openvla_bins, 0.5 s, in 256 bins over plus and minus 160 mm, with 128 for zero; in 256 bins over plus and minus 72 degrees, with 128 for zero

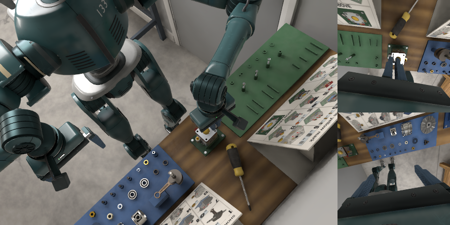R -207 115 655, 20 40 89, -72 68 -14, 110. L 131 33 790, 20 40 89, -80 59 -8, 7. Base. Camera 888, -20 -40 -89

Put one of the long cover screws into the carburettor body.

128 128 128 128 128 128 255 130 130 132 128 128 128 0 128 128 128
